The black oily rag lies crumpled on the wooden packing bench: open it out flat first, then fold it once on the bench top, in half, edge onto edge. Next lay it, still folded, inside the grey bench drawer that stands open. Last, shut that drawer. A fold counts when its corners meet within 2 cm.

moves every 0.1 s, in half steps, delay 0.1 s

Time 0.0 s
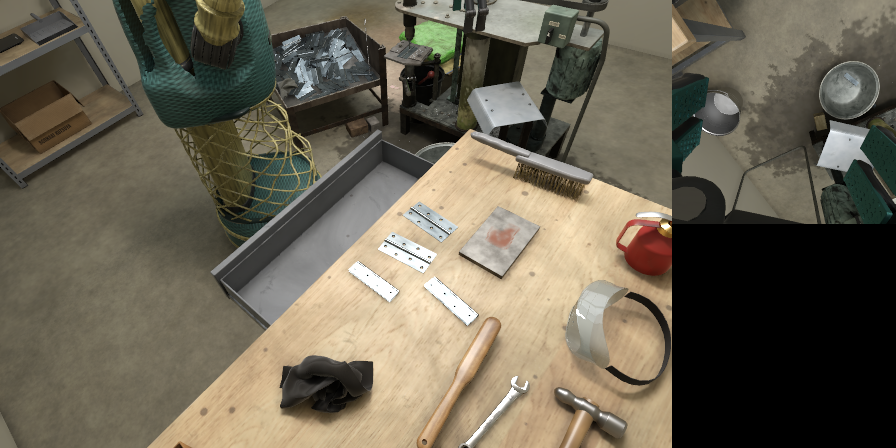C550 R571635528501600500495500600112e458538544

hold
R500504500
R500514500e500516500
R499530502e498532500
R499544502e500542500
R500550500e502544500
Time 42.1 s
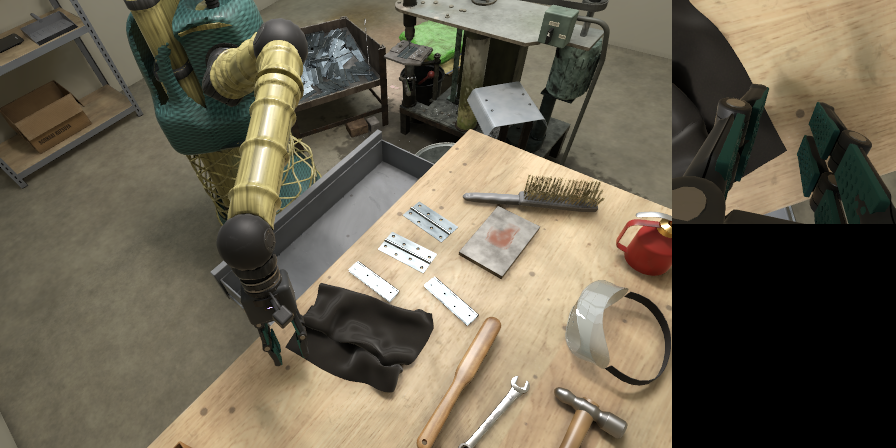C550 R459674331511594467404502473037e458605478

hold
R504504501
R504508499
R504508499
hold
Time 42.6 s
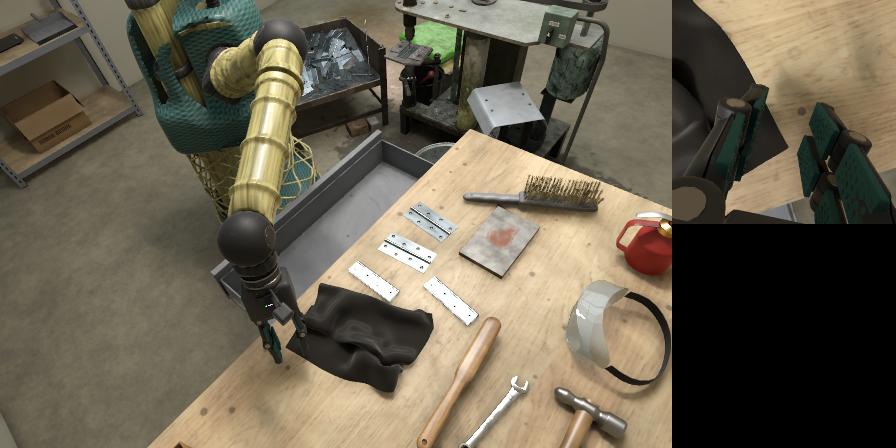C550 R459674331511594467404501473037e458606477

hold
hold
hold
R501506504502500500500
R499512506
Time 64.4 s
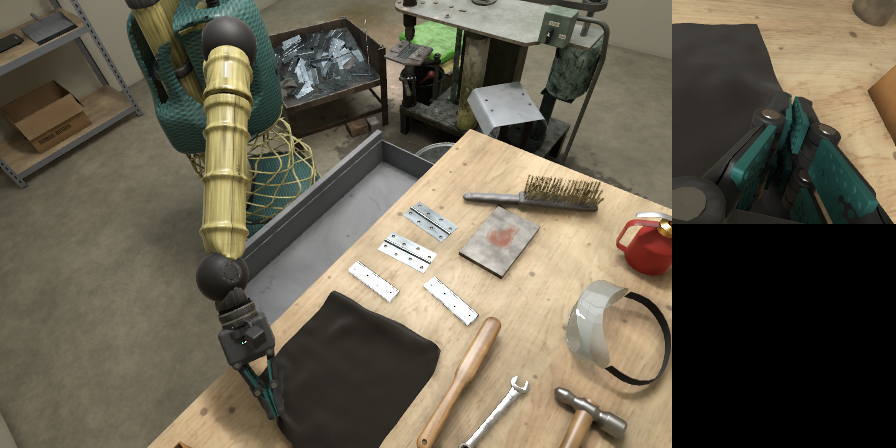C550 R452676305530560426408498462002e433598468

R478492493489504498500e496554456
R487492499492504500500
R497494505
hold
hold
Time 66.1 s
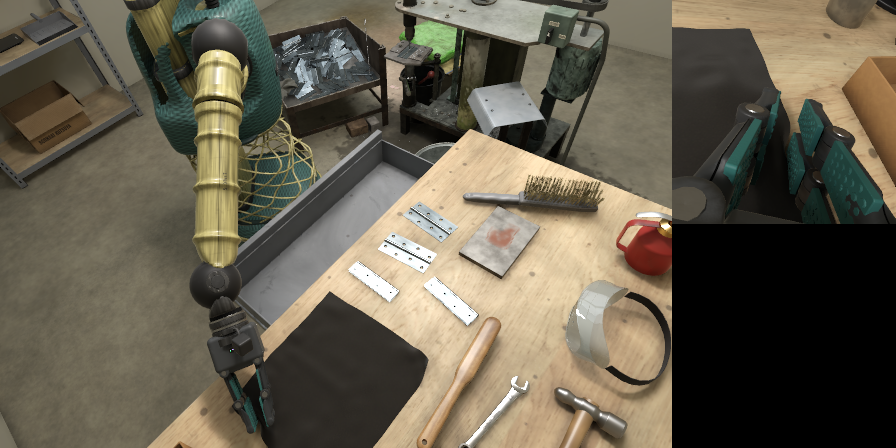C550 R447677302528555421406497465026e428596468

R502494508500500500500
R502488510500500500504
R503482514
R502474516500500498505
R497468521
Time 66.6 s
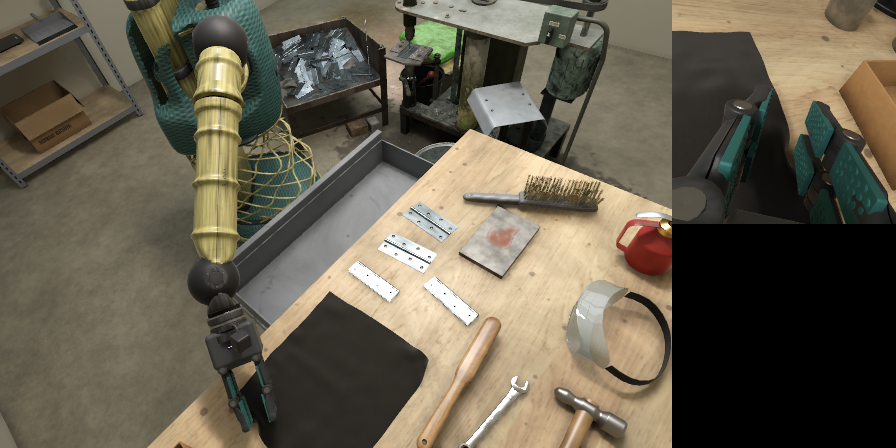C550 R447674303528555421406497465034e430594470

R493468524500500500500
R487480522502508500500
R484492518504518499500
R477508516506524501500
R472518513508526500500
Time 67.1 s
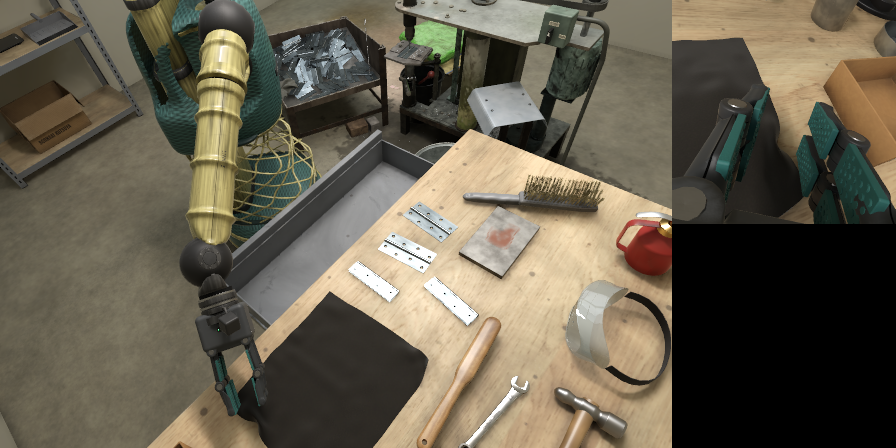C550 R443668308521557420404499473036e439592476

R472520511506524501500
R475520508506520501500
R481516506504516499500
R489514505502512500500
R494508501
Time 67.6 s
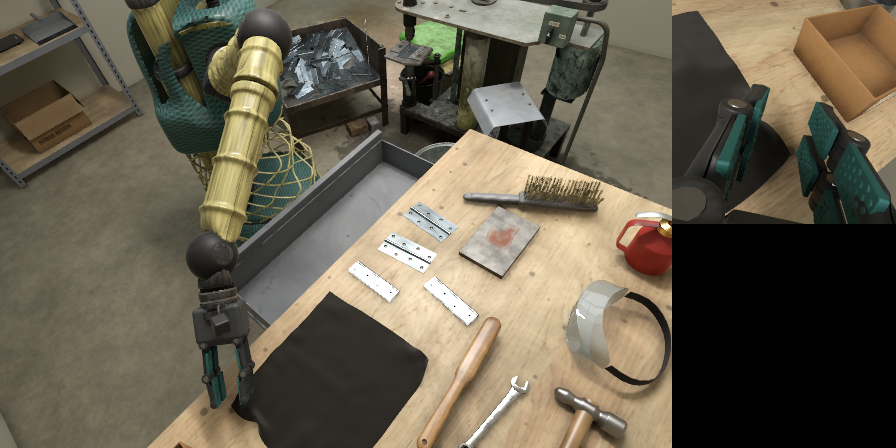C550 R436672311506561421400500492036e452602477

hold
hold
hold
R501500506500500500500
R501502504
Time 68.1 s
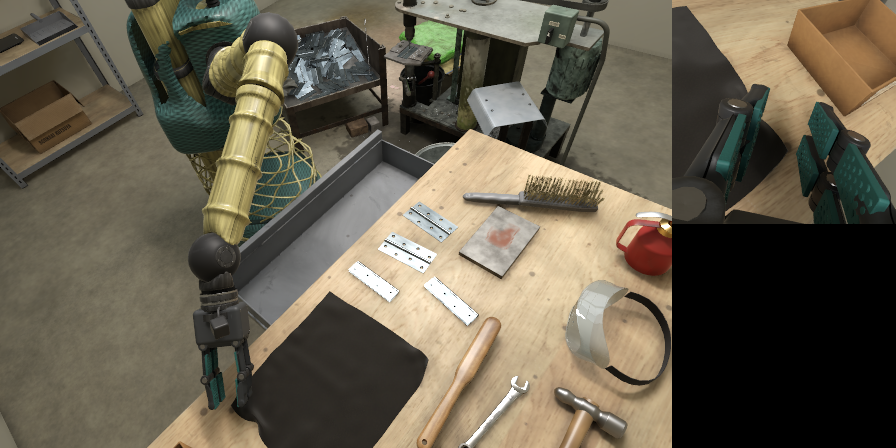C550 R435673310505561421400500494036e453602476

R500506502
R502510500502500500500
R502512500
R500514500
R498512500
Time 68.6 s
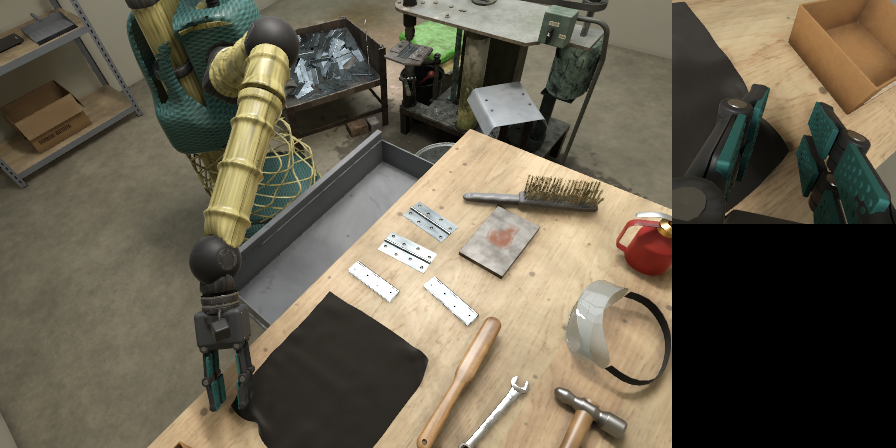C550 R435675310505562422400500494036e454604475

R500512498
R502512500
R500510502e488548458
R501510504
R501510504
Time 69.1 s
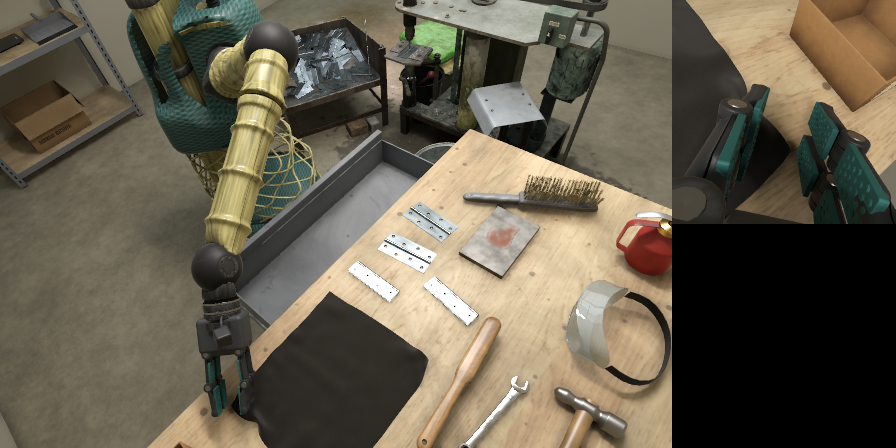C550 R435679309505562422400500494036e452605474

R503510505
R501510506
R497498505
R499498504
hold
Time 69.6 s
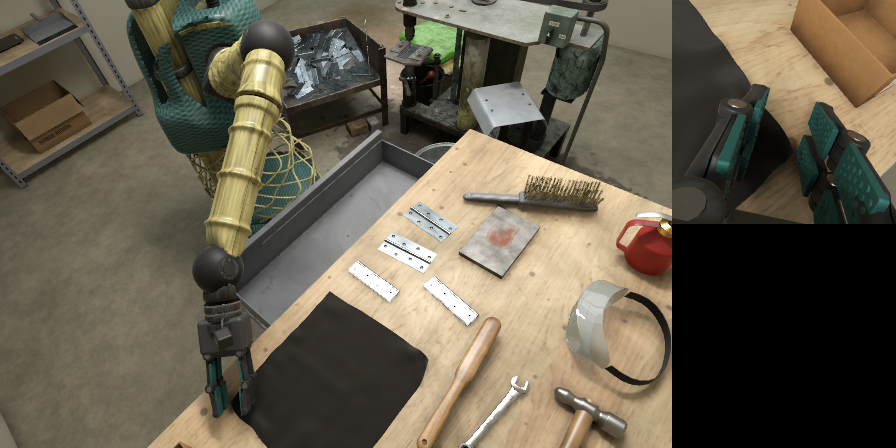C550 R434680309505562422400500494036e451604474

hold
hold
hold
R503502503
R503502503
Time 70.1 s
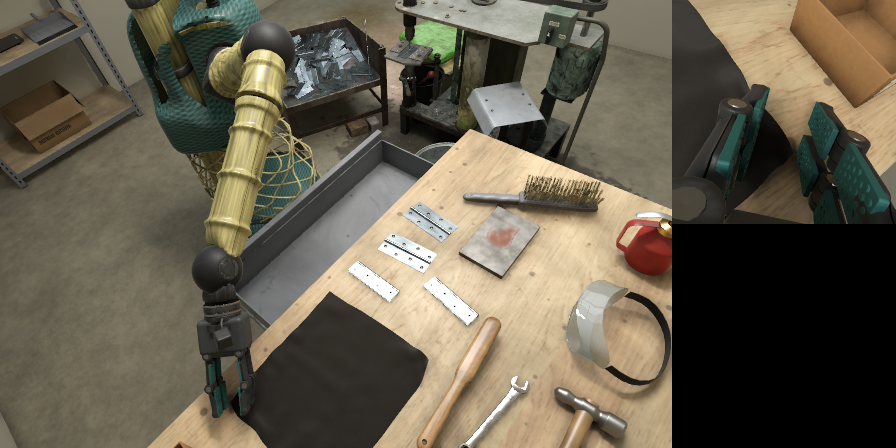C550 R435680309505562422400500494036e451605473

R503504505498500500491
hold
R503504505500500500483
R502504501
R501504498500498500491
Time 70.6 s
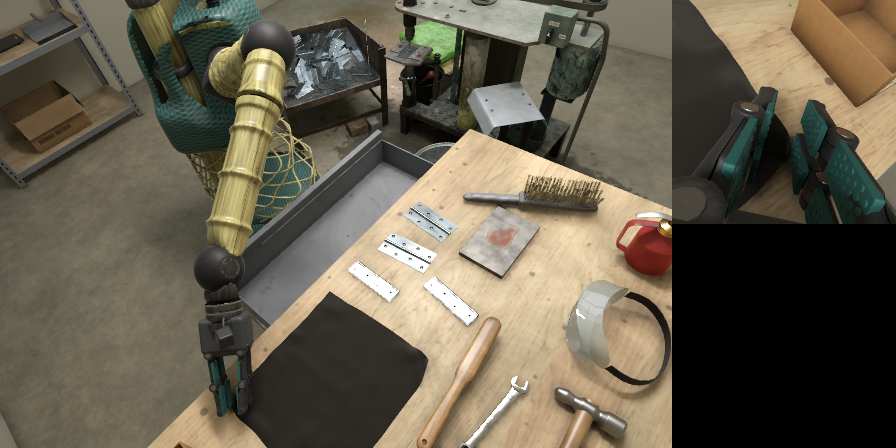C550 R435680309504562421400500494018e452605473

R502506500
R501504504500500500495
R503504503
hold
hold
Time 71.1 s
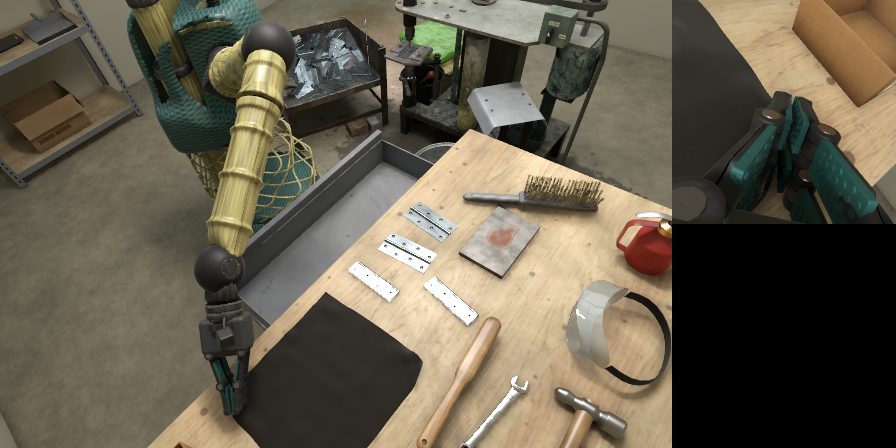C550 R435680309505562422400500494002e452606473

R507494504
R514484507
R523470509
R530460514500498500500
R542460521504492501500
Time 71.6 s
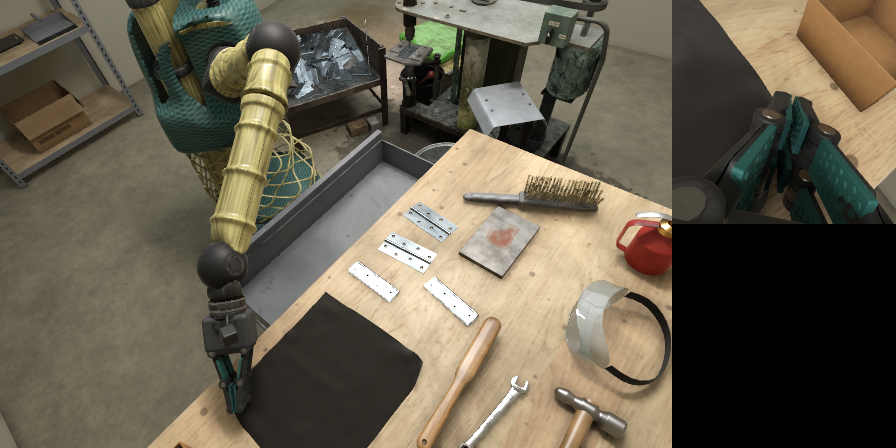C550 R438677310505562422400500494002e454606475

R553470525509484502500
R564478528513476503500
R573488530515470503500e480530459
R579496531517466502500e475532454
R581500530517466502500e476540450
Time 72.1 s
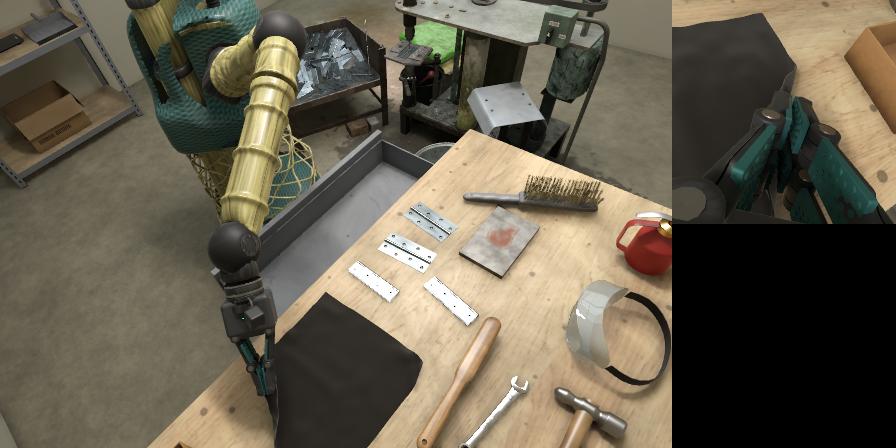C550 R453671315515569429403499478002e457602480

R585504530515464505500e478544450
R587506531511462504500
R582508534509462502500
R572510537509462504500
R550506538510462508500
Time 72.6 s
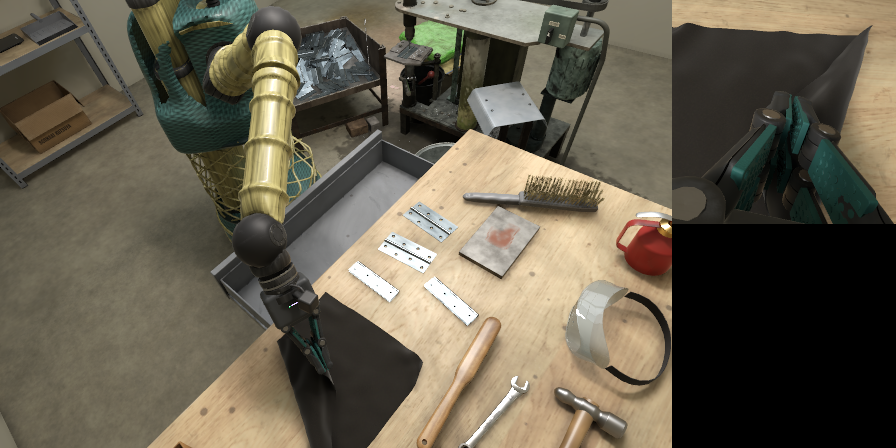C550 R478671325534578448417499444002e454601479

R527504537512464509500
R515502538512464509500
R509504539513466511500
R505504540514468515500
R503504538515468519500
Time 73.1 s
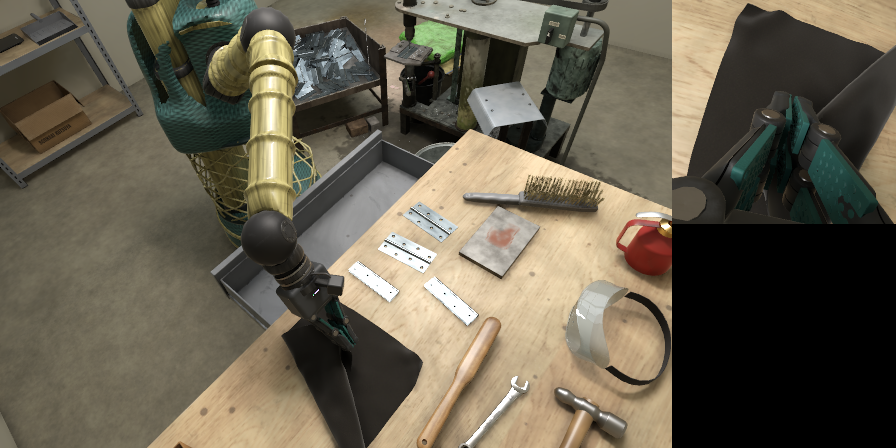C550 R484672334540586467437499422002e452601477

R502504536513470522500
R500504535511470522500
R500504535511470522500
R498504535511470520500e487560445
R495506540508468515500
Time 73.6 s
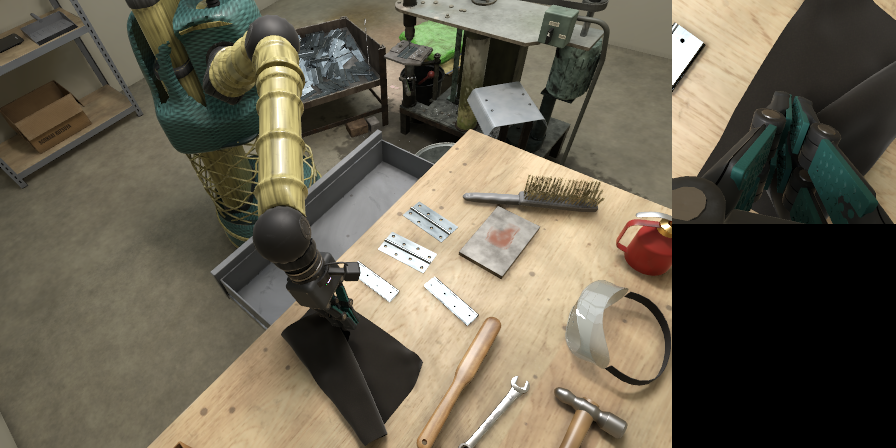C550 R484673344526596488464499407002e454604475

R493504541504468509500
R495502540503470505500
R496502536501472504500
R495504530500478502500
R495506524500482502500
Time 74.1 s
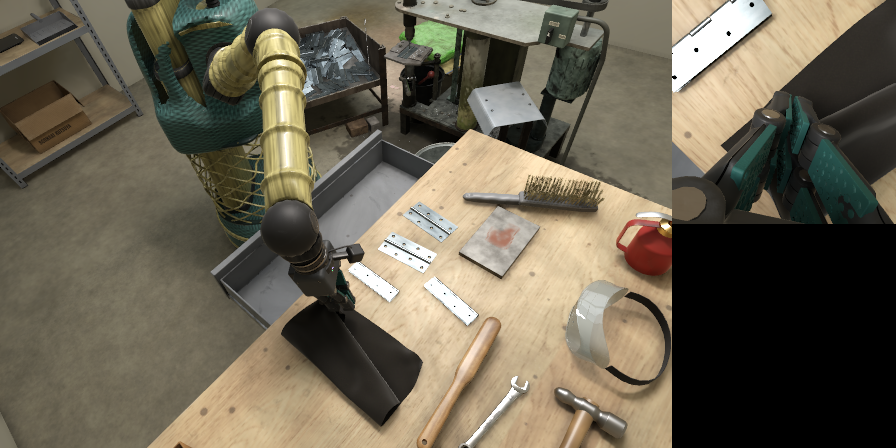C550 R482674353521598497491499400002e454599480

R496512519
R497516515
R498512509
hold
hold
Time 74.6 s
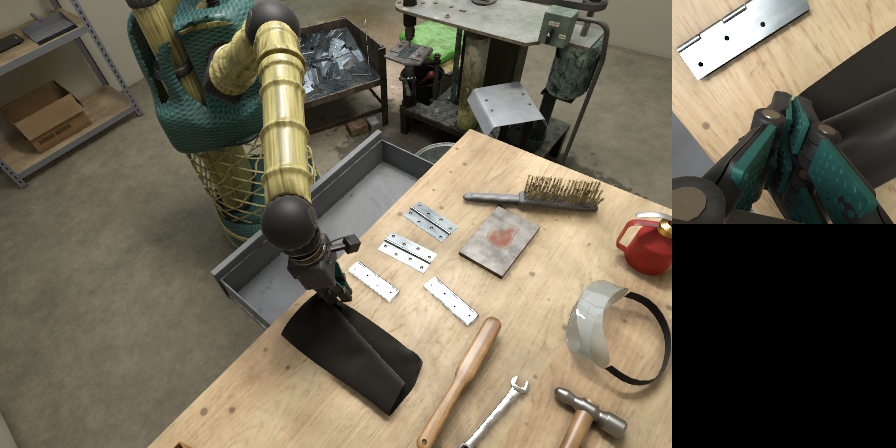C550 R481676357521598499497499400002e455599481

hold
R500506500498500500500
R500506502492500502500
R499504504486500503500
R499500506483502506500
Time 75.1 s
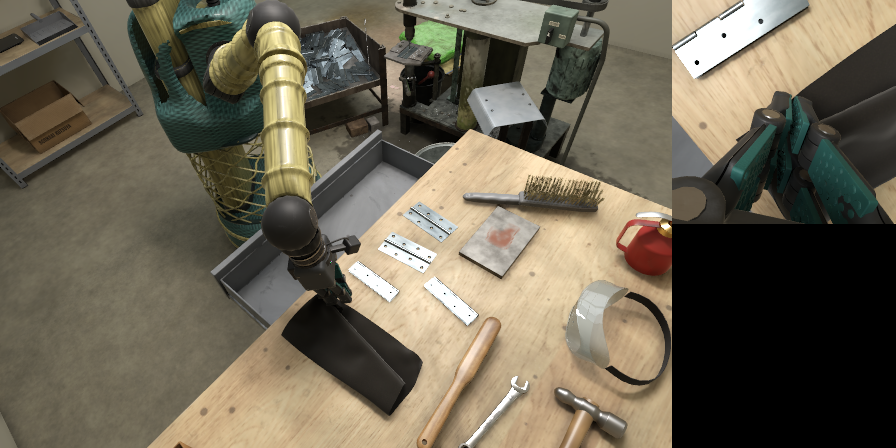C550 R481677356520598497496497400002e455599481

R498500509477502507500
R498500511473502508500
R497500513469504509500
R497500513465504510500e542514529
R499502513463504511500e544518531
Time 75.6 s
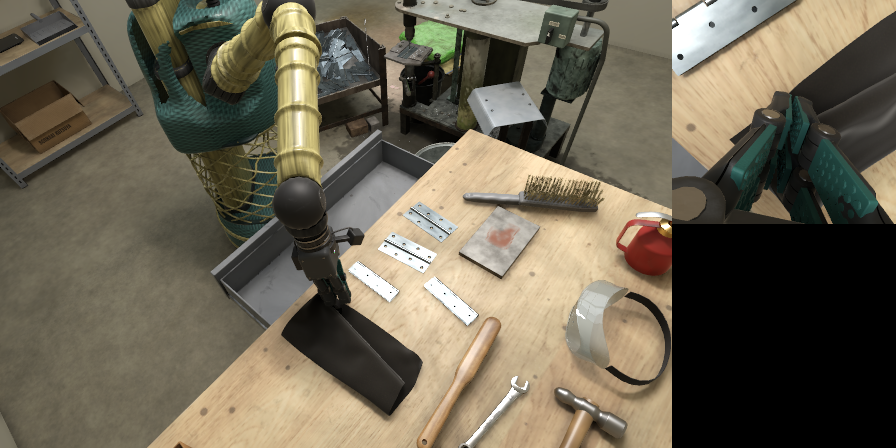C550 R480678357513595472495472404002e467594498

R498506511462504513500e548524530
R497508507464504512500
R499510502465504510500
R496514499469504509500
R497518495475504508500
